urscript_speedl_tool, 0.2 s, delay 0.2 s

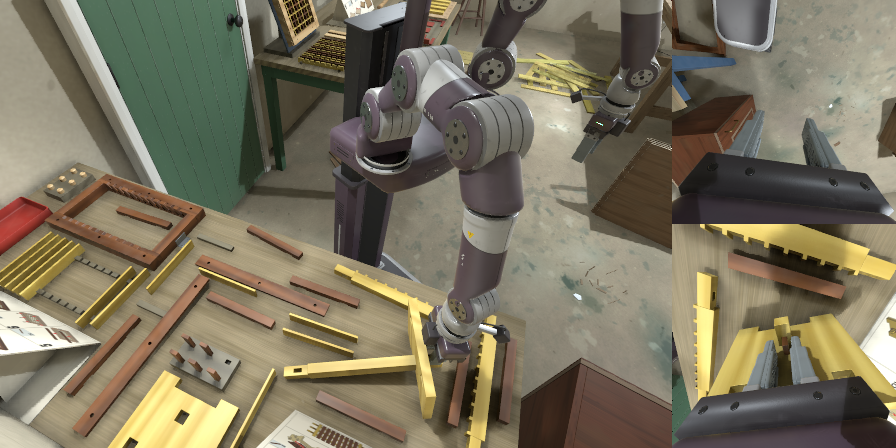R 221 731 282, -6 100 0, 3 0 -100, 22. L 691 571 776, 0 100 0, 76 0 65, 54. Base. Camera 845, 1 75 66, 100 -2 0

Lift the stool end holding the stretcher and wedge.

speedl(in_tool([-0.013, -0.003, -0.201, 0.03, 0.03, 0.19]), a=5) # right
rq_move(120) # right
speedl(in_tool([0.000, 0.000, 0.000, 0.00, 0.00, 0.00]), a=5) # left
rq_move(108) # left
set_base([0.000, 0.000, 0.00])
